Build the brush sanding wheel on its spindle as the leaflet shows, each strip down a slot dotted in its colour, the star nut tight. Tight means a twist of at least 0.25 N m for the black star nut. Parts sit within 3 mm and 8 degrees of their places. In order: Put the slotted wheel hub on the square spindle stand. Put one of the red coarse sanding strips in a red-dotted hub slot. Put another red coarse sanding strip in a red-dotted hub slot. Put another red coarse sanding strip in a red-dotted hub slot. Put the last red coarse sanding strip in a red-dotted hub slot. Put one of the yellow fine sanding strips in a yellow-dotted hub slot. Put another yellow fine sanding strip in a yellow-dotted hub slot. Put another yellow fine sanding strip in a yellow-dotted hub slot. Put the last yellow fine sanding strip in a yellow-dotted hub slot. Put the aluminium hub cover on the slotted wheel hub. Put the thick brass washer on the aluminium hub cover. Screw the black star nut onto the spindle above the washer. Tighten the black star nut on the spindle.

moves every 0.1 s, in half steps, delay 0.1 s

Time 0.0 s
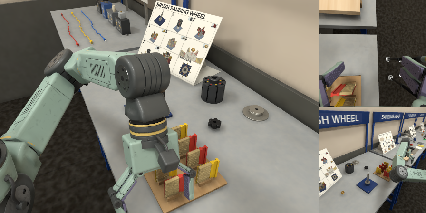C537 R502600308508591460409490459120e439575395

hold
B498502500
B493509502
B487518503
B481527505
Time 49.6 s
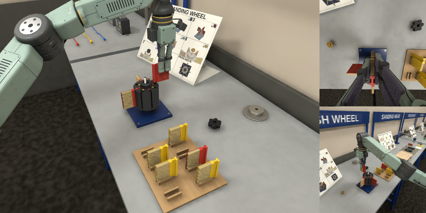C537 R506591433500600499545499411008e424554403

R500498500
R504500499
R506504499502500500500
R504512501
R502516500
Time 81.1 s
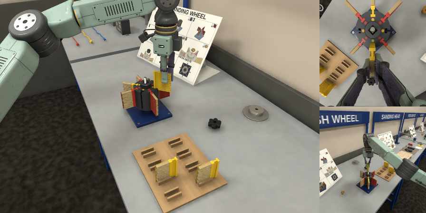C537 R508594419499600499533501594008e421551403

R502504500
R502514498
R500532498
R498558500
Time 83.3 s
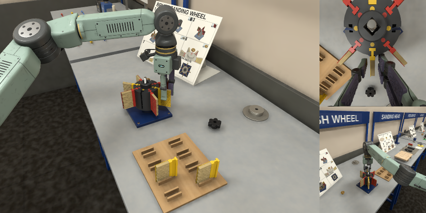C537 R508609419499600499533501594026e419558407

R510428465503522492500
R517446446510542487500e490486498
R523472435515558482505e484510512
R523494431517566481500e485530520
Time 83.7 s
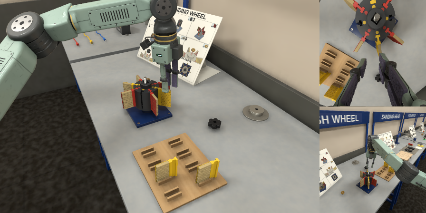C537 R510597410507600503553494584032e418553405

R522500429519568481497e489536520
R522502429521568483500e492522513
R519502432525566484500e493510507
R521502431529566486500e503522509
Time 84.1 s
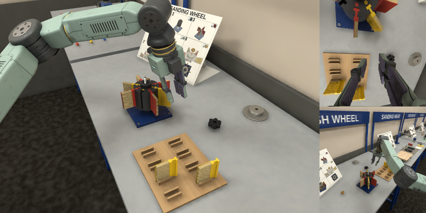C537 R515597396523597511584475547028e415558409

R524502425531566487500e515532508
R527502423534564487500e520520501
R524502425536564490500
R520502428540562492500
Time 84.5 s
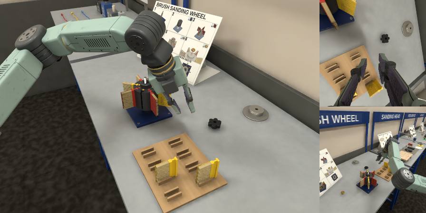C537 R520597380539590519592461497028e417562410

R518502430542560493500
R520502428544558493500e528500490
R520504426546556493500e540514490
R520508426547552496500e543506485
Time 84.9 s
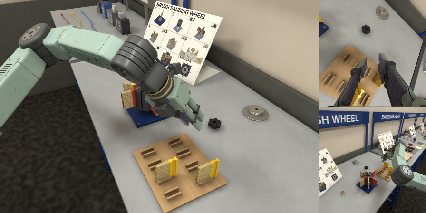C537 R524597365553581526577466447028e422561407

R518512428551550496500e548508481
R518520428551548496500e551504476
R518530430547542498500e553510476
R512534451533528499500e545526483
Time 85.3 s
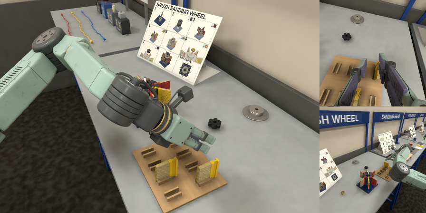C537 R528601350566568532551490415028e432562403

R506532473516514501500e529532495
R501520492
R500508498
hold
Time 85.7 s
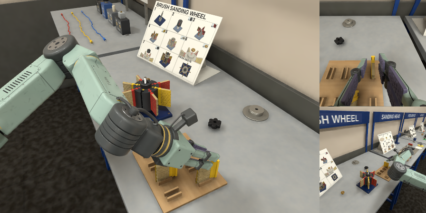C537 R529606345569565533543500410028e439567401

hold
R500514502
R500528502
R500548498
R501558496500498498500
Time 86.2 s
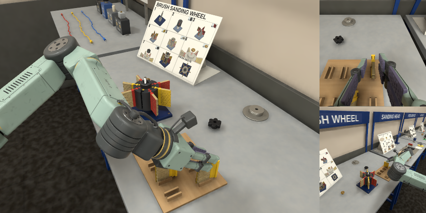C537 R529609345569565533543500410028e439568401

R501552496
R500534498
R500516500
R500506500
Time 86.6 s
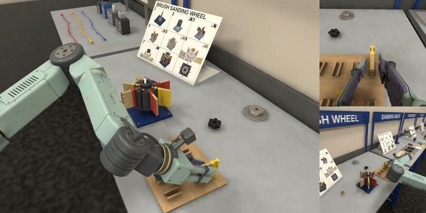C537 R529619344569564534544500410028e441573401

hold
R498500500500500500472
hold
hold
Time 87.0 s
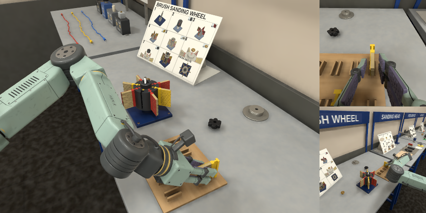C537 R529619344569564534544500410027e441573401

hold
hold
hold
hold
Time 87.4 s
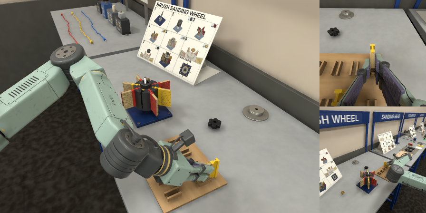C537 R529619344569564534544500410009e441573401

hold
hold
hold
R502486500
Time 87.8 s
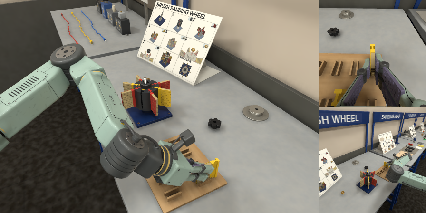C537 R529619344569564534544500410008e441573401

R502468500
R502436500
R501414504
R489404520500496500500
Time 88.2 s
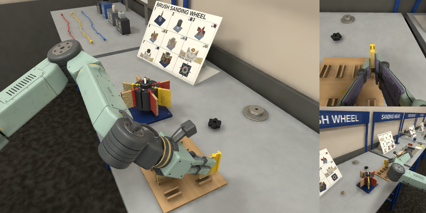C537 R530610344569564534544500410008e440570401

R472410538500490500500
R454430559500480500500
R443450576500470500500
R439472587500466500500
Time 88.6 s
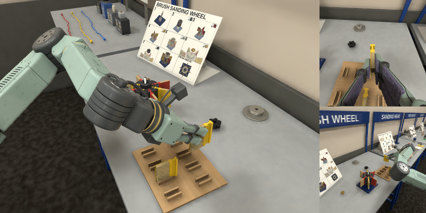C537 R523593354565564540552499415008e433562403

R438482595500462502500
R436492593500462502500
R431496590502462500500
R431496590502464500500
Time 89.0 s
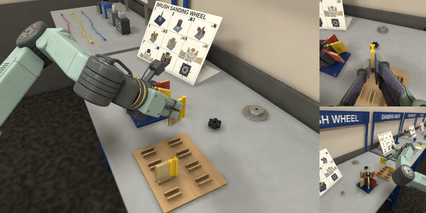C537 R509590373553565555572499431008e420560407

R432492592500462500500
R434492595500462502500
R434494593502464502500
R435500587502466500500
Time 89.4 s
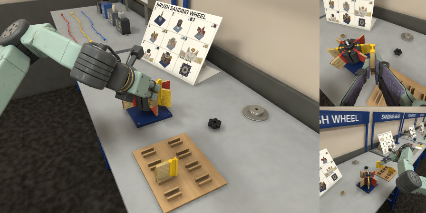C537 R495588392537565567588499452008e407559411

R439508575500472500500
R457516552500482500500
R477518531
R492512509
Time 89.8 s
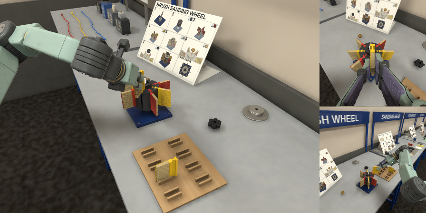C537 R485590405526565572594499467008e396560413

R498506502
R500502500
hold
hold
hold
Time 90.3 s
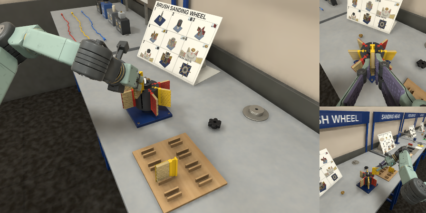C537 R484591406525565572594500467008e395561413

R500502500502502500500
R498504502
R498510502502502502500
R500514502
R502512500
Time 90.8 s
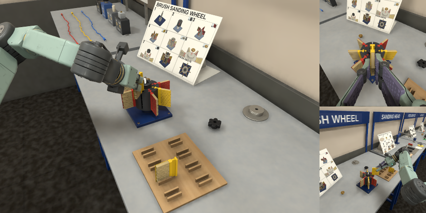C537 R484592406526564572594501466008e394561413

hold
hold
hold
R498516500
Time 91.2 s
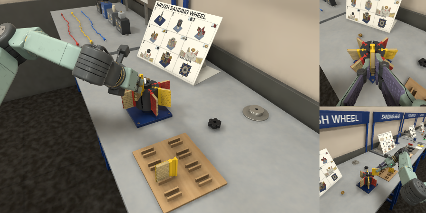C537 R484594406526564572594501466008e394562413

R498534502
R499558504
R499570504e499510504
R501566504e498490498
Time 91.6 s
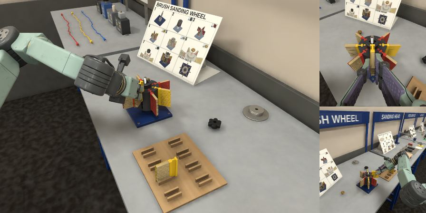C537 R484602407526564572594501466008e394564414

R501544504e499488496
R502522502
hold
hold
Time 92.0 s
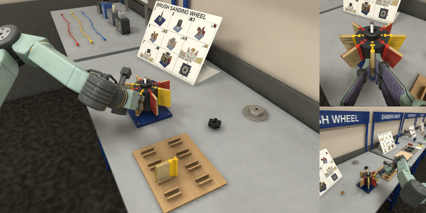C537 R484610407526564573594501466008e394563414

R501504504500500500518
hold
hold
hold
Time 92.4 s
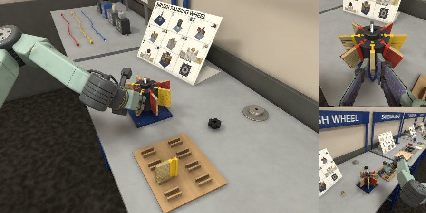C537 R484611407526564573594501466020e394563414

hold
hold
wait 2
R500484498
R501464496500500500505
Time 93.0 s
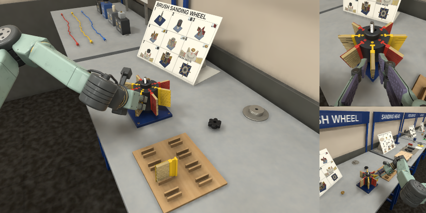C537 R484610407526564573594501466026e394563414

R506436489498502502500
R510424473492504509500
R522446441482514521500
R531482410472524534497
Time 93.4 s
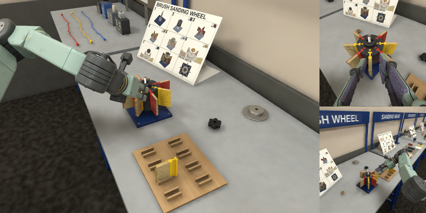C537 R485597403524568570593504464031e395559412

R538504393467532539500
R538512391465534539500
R539514387462536536500
R539516387460536532500
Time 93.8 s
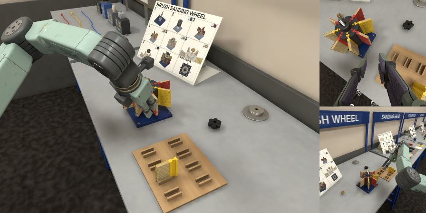C537 R493598381516587546579516441028e411557409

R538520389459540530500e578520480
R538524391459540526500e571516477
R535532398460538522500e566530482
R529540409463534516500
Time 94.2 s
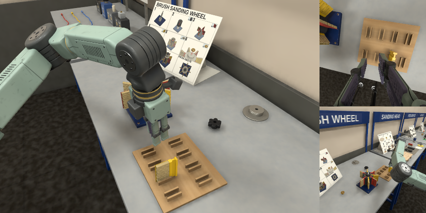C537 R501602358505599516556510418028e428560405

R520544440474524510500
R509540469487512504500
R504524490
R500508498
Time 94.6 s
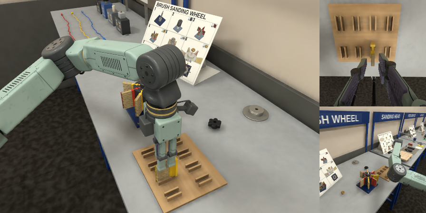C537 R504610347500600500543501410028e437568403

hold
hold
hold
hold
R500508502
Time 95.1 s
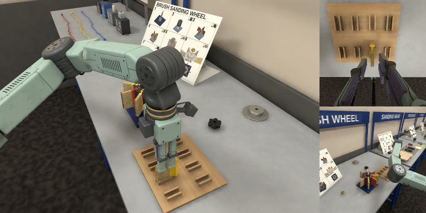C537 R504610347500600500543500410028e437569403

R497518504
R497532504
R500538502500498500500
R500534500
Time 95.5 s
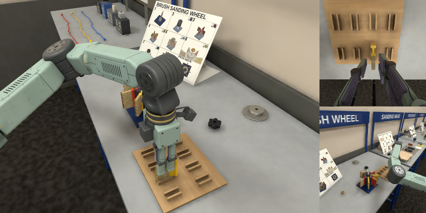C537 R504615347500600500543500410028e436570404

R498524500
R498512500
hold
hold
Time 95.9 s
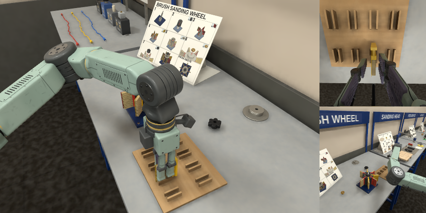C537 R504619347500600500544500410028e436573405

R500500500500500500472
hold
hold
hold
hold
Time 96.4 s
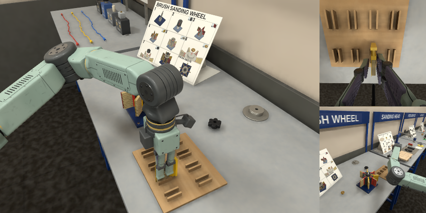C537 R504619347500600500544500410014e436573405

hold
hold
hold
hold
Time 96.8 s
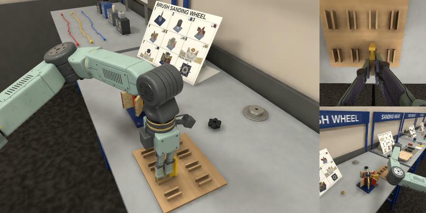C537 R504619347500600500544500410009e436573405

hold
hold
hold
R500484502
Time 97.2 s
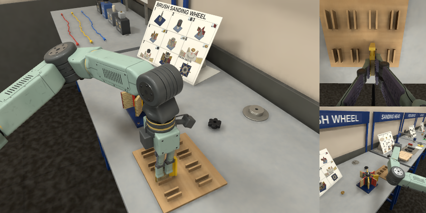C537 R504619347500600500544500410008e436573405

R500464502
R500434502
R499414506500502500500
R500398514500508500500
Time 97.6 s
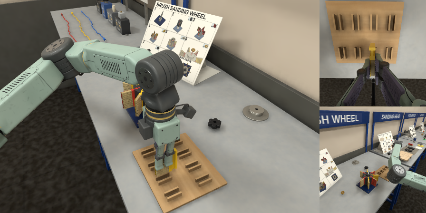C537 R504610347500600500544500410008e436569404

R499400530500518500500
R498412552500538500500e476460496
R494432572500558500500e469474505
R490450587502568500500e462480510
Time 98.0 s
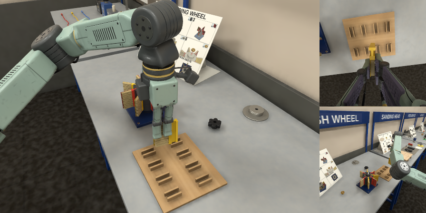C537 R503590355501600500526500403008e433560402

R488462597502572500500e459486514
R490472600502572500500e455484513
R492478600500574500500e462488512
R491486604502576500500e469502513
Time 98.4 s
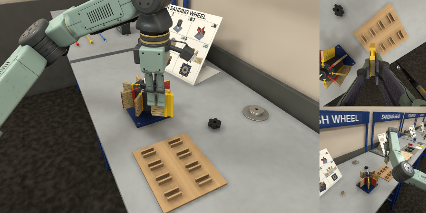C537 R501582375500600500474500403008e424557405

R493494604502574500500e472498510
R491496602502574500500e476500508
R490494598500574500500e479496505
R492494598500574500500e484494501
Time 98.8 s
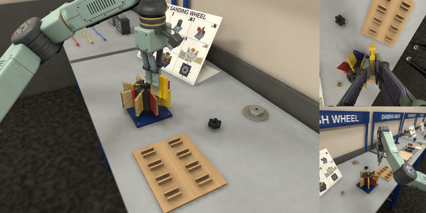C537 R500581397500600499429500430008e418557407

R494494598502572500500e494498501
R496494601502574498500
R496498597502574498500
R494506600502576500500
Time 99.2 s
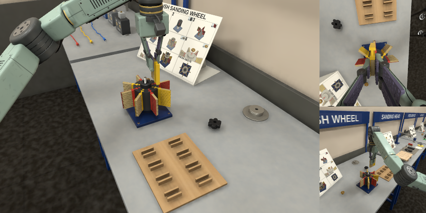C537 R498579417500600499403500475008e417557407

R490516602502574500500
R490530596502564500500
R492540584502552498500
R497544554502532500500
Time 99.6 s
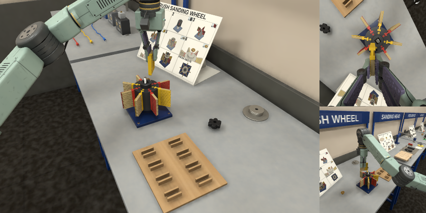C537 R496583438500600499403500523008e420560408

R500538522502514500500
R501524504e491504505
hold
hold
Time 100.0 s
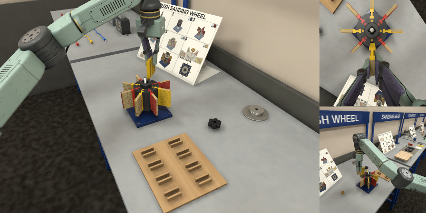C537 R496590443499600500406499533008e420563409

hold
R504504499498502498500
R504506499498504498500
R504508499498504500500
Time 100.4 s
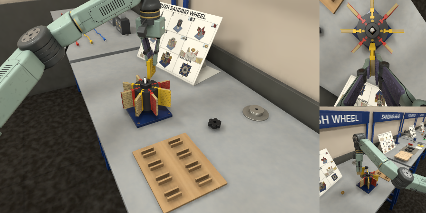C537 R496590443501600499406501534008e419563409

R504510499498504500500
R504516499
R502518500
R500512500
